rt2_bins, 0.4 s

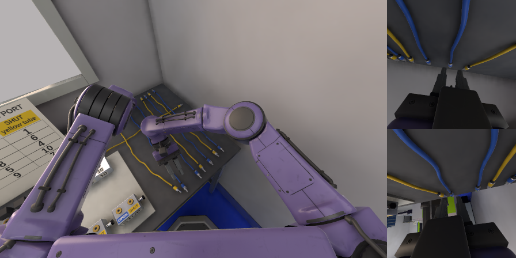R 329 58 910, -60 -38 -70, 53 -85 0, 24. L 708 369 910, 55 44 -71, -63 78 0, 25. Base. Camera 124 -2 1486, 60 -2 -80, -3 -100 0

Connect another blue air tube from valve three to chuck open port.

0 122 124 125 128 128 132 199 131 130 126 128 128 131 187 128 128 128
